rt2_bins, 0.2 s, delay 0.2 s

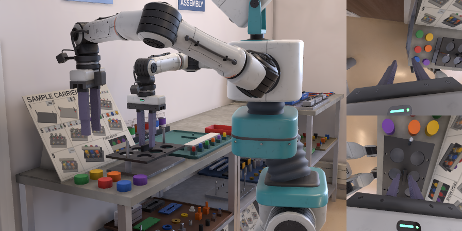R 442 -27 85, 0 0 -100, 97 -26 0, 30. L 495 290 197, 0 0 -100, 0 -100 0, 53. Base. Camera -61 1422 446, 27 -95 -17, -96 -27 -2

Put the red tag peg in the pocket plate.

0 109 101 145 127 129 64 196 128 128 128 128 128 128 150 128 128 128
